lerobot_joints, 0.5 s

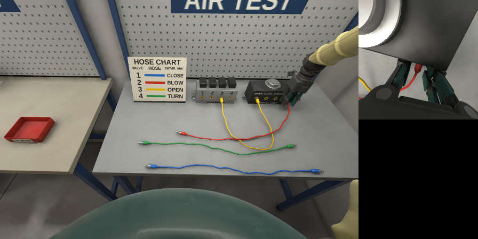R joints 129 29 -7 85 -19 -40 -13, 775 -568 909, 0 0 -100, 0 -100 0, 34. Torso joints 680. Base. Camera 127 1 1524, 63 1 -77, 2 -100 0
{"j1.pos": 128.6, "j2.pos": 29.0, "j3.pos": -6.9, "j4.pos": 84.7, "j5.pos": -18.7, "j6.pos": -40.3, "j7.pos": -13.2, "grip.pos": 30, "t1.pos": 680.4, "forward.pos": 0.0, "left.pos": 0.0, "turn_left.pos": 0.0}

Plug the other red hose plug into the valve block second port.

{"j1.pos": 129.7, "j2.pos": 28.9, "j3.pos": -7.3, "j4.pos": 85.3, "j5.pos": -18.7, "j6.pos": -40.7, "j7.pos": -13.2, "grip.pos": 31, "t1.pos": 680.5, "forward.pos": 0.1, "left.pos": 0.0, "turn_left.pos": 0.0}
